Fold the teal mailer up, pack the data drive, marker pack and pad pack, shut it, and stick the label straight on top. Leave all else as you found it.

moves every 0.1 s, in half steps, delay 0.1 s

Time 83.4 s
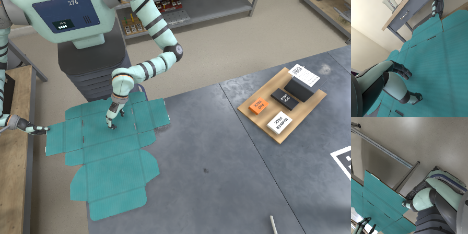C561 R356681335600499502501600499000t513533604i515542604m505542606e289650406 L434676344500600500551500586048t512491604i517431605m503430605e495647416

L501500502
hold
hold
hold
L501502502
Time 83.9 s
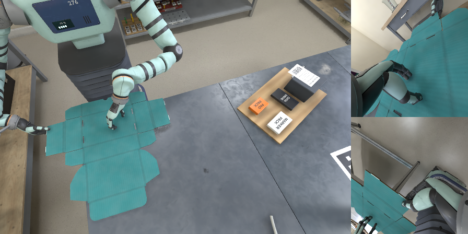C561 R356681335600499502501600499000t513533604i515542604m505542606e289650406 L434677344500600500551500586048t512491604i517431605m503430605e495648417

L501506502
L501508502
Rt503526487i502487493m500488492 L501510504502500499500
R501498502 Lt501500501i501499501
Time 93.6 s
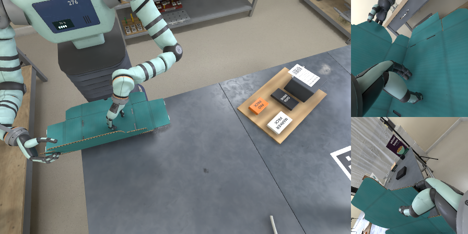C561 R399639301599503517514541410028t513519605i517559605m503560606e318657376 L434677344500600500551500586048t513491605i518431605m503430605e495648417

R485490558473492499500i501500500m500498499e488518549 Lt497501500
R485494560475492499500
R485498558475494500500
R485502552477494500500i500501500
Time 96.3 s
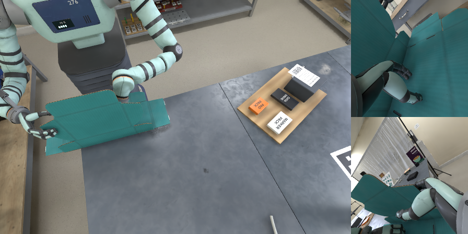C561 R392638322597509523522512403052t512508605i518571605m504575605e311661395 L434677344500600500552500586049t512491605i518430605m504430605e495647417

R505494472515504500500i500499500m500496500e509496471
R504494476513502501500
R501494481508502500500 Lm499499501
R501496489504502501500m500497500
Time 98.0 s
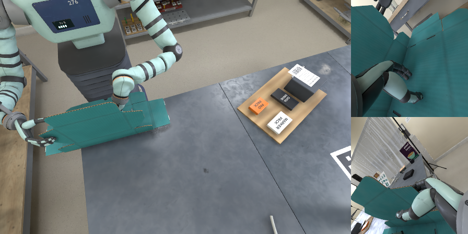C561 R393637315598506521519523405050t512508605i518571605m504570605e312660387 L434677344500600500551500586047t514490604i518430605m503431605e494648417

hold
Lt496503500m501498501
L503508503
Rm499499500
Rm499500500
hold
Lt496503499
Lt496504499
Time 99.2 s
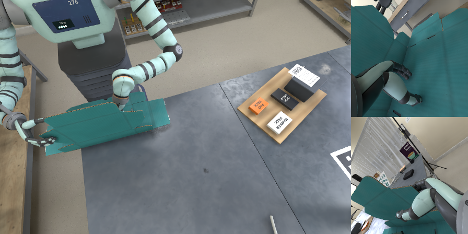C561 R393637315597506521519523405050t512508605i518571605m503571605e312660387 L434677344500600499551501586051t510494604i518430605m504430605e495648417

Lt501499500
Rm500498500 L503510503t501498500
Rm500498499 Lt502498500
Lt502497500
Rm500498499 Lt503497500m500498501
Lt503497500
hold
Lt503497501
Lt503497501m499499502
hold
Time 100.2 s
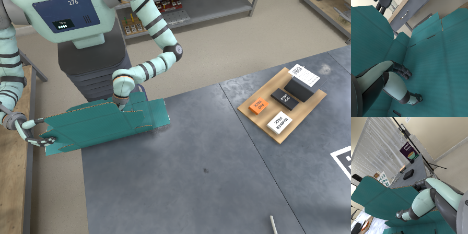C561 R393637315597506521519523405050t512508605i518571605m504571605e312660387 L434677344500600499551500586049t511492604i518431605m504430605e495648417

Lt503497500
Lt504496500
L501508502
hold
Rm499499500 Lm499498501
L503510503
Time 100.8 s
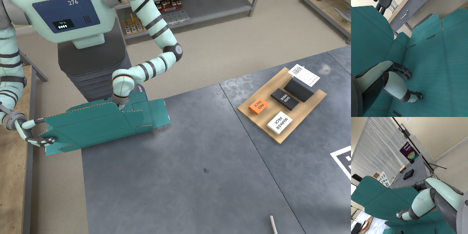C561 R393637315597506521519523405050t512508605i518571605m503571605e312660387 L434677344500600499551501586046t514489605i518431605m503430605e495648417

Lt501499500
Lt500499500
L502508501
Lt500501500
hold
Rm501498501 L502510501
Lt499501500m500498501
Lt499501500
Rm500499500
Rm500499499
Lt498502500
hold
hold
Lt497502500
hold
hold
Lt497503500m500497501
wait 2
Lt496503500
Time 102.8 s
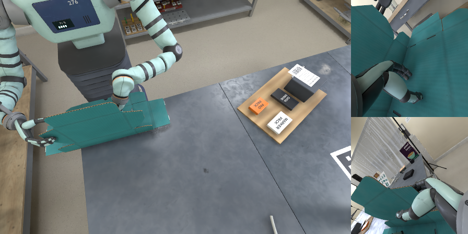C561 R393637315597506521519523405050t512508605i518571605m504570605e312660387 L434677344500600500551500586047t514490604i518431605m503431605e494648417

hold
Lt496504500
hold
Li500499501
hold
Rm499500499
Lm500497501
hold
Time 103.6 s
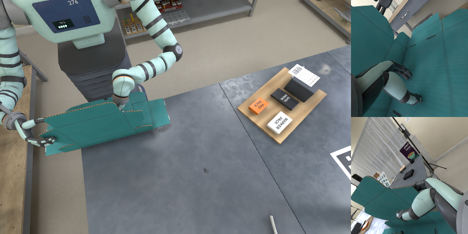C561 R393637315597506521519523405050t512508605i518571605m503571605e312660387 L434677344499600499551501586050t511493605i518430606m503430605e495648417

Rm500499500 Lt500500499
Li500500499
hold
Lt502499500
Lt502498501
Rm501498501
Lt503497501
hold
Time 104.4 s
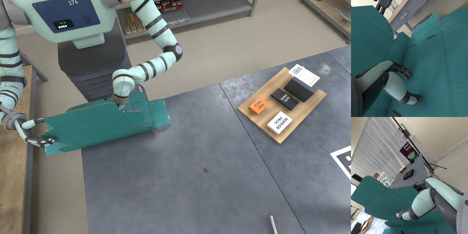C561 R393637315597506521519523405050t512508605i518571605m503571605e312660387 L434677344500600499551501586050t511493604i518430605m504430605e495648417

hold
Lm499497502
Lt504497501
Lt504496500
Rm499499499
hold
Lt503497500
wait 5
Rm501498500 Lm499498501
Lt502498500
hold
Rm500499500
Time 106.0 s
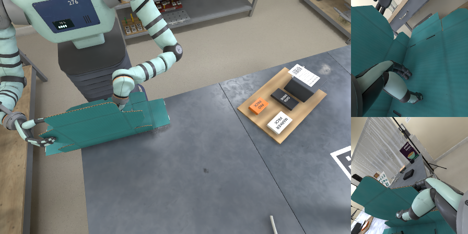C561 R393637315597506521519523405050t512508605i518571605m504570605e312660387 L434677344500600500552500586048t513491605i518430605m504430605e495648417

hold
Lt501498500
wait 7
Rm499499500
hold
hold
hold
Rm500499500
Lt501498500
Lm499498502
hold
Rm501499500
hold
Lt500499500
hold
hold
hold
hold
Lm500497501
Rm499499500
hold
hold
hold
hold
hold
hold
Rm500498499
hold
Rm501499499
Lt499499500
hold
Rm500499500
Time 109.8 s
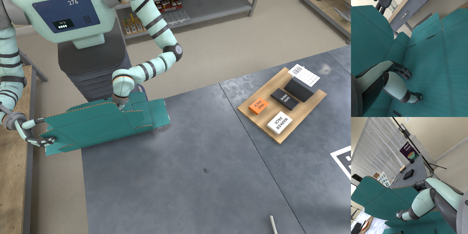C561 R393637315597506521519523405050t512508605i518571605m504570605e312660387 L434677344500600500551500586048t513491604i518430605m504430605e495648417

hold
Rm500499501
Lt499500500
hold
hold
Rm499499500
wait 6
Rm500499499
hold
Rm501499499
hold
hold
hold
Rm500498501 Lt498500500m499498502
hold
L503508503
Rm499499500
hold
hold
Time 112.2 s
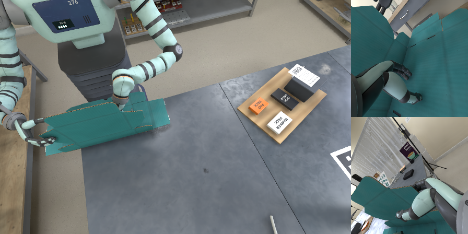C561 R393637315598506521519523405050t512508605i518571605m503571606e312660387 L434677344500600499551501586048t512491604i518430605m503430605e495648417

L502510501t500501500m500498501
Lt500501500
Rt500497500i500503500m500502499
R503498495504502499500t500492500i500509500m500509499
R505498486508504498500t500491500i500510500m500512499
R508500477514504498500t500493500m500511500 Lt501500500
R510500468519504501500 Lm500497501
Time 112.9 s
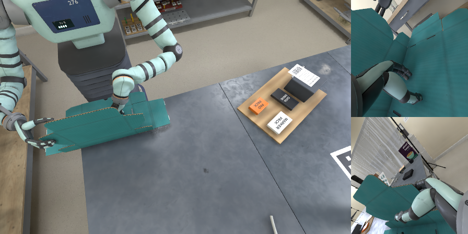C561 R393637313598505520518526405064t512502605i518578606m503579605e313659386 L434677344500600499551501586048t512491604i518430605m503430605e495648417

R510502462521504501500m501500500
R512504460523506500500m500497500
R513508457523506502500e521490461
R515512457523506502500
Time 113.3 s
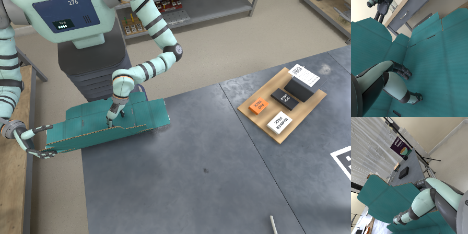C561 R396638305598502518515541410071t512498605i518581605m504583605e315657378 L434677344500600500551500586048t512491604i518430605m504430605e495648417

R514514459523506500500
R512516461521506501500
R510516468517506502500 Lt501500501
R509514473513504501500
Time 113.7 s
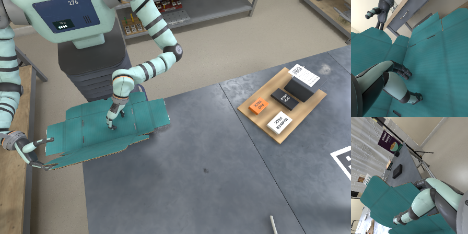C561 R399641295599499514512556418070t512498605i518581605m503581605e319654370 L434677344500600500551500586048t512491604i518430605m504430605e495648417

R507510481511502501500
R504508491507502502500 Lm500498502
R501502496502502501500
hold
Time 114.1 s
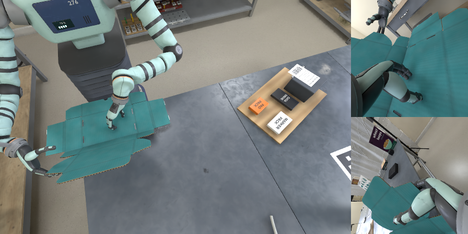C561 R400644291599499512510563423070t512498605i518581605m503581605e321653367 L434677344500600500551500586048t512491605i518430605m504430605e495648417

L501508504
Lt501500499
hold
hold
hold
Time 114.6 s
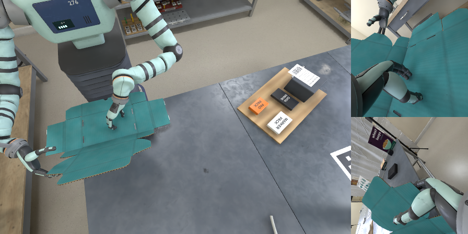C561 R400644290599499512510563423070t512498605i518581605m503581605e321653367 L434677344500600499551501586048t513491604i518430605m504430606e495648417

hold
Lt499500500
L502510501m499497501
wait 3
Lm500497501
hold
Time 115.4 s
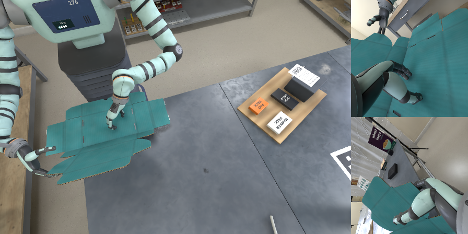C561 R400644291599499512510563423070t512498605i518581605m503581605e321653367 L434677344500600499551501586048t513491604i518430605m503430605e495648417

hold
hold
Lt500501501
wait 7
L503508503
Lt499502500
hold
hold
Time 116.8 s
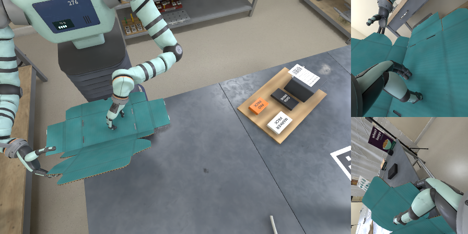C561 R400644290599499512510563423070t512498605i518581605m503581605e321653367 L434677344500600500551500586047t513490605i518430605m504430605e495648417

Lt499502499
hold
Lt499503499
Lm499498502
L501508502
L501510502
Lt500499501
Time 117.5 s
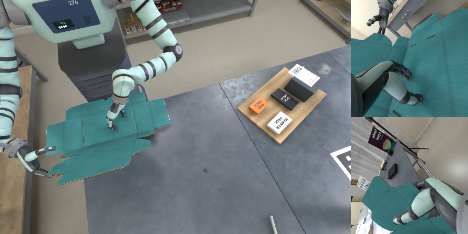C561 R400644290599499512510563423070t512498605i518581605m503581605e321653367 L434677344500600499551501586050t512493604i518430605m503431605e495648417

Lt501498501
hold
Ri500499500 Lt501498500
L503510503t501497500
Lm500497501
L502508501
Lt501497500
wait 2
Lm500499501
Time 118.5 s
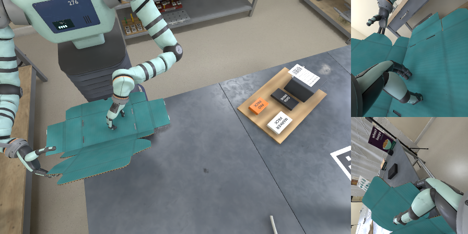C561 R400644290599499512510563423070t512498605i518581605m503581605e321653367 L434677344500600500551500586048t513491604i518430605m504430605e495648417

hold
Ri500501500 Lt501496500
Lm500499502
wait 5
Lt500499500
hold
hold
Lt500500501
Lt500500501m500498501
Lt500501500
hold
hold
hold
Lm500498501
Lt500502500
hold
L502494501500500500500
L514480507502500499500t499502500
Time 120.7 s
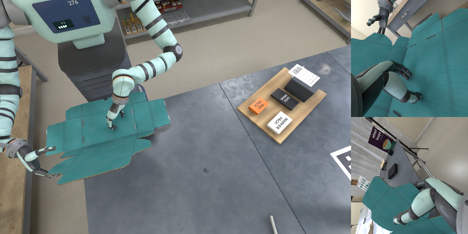C561 R400644290599499512510563423070t512498605i518581605m503581605e321653367 L434677344500600500551500586047t513490605i518430605m504430605e495648417

L528466513m499500500
L540474518502500499500m500501499
R501496504 L549490520t500499500
Ri500499500 L558498522m500501499
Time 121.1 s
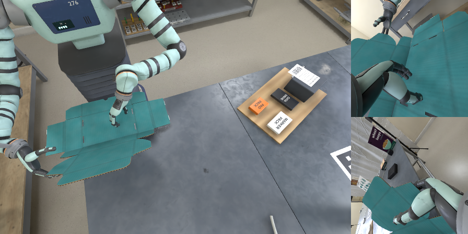C561 R400645290599499512510563423070t512498605i518581605m503581605e321653367 L439672346500600501551499586049t512492605i518430605m503429606e500645419

L566498522
L573498524
L575498525
L573498526e532476549
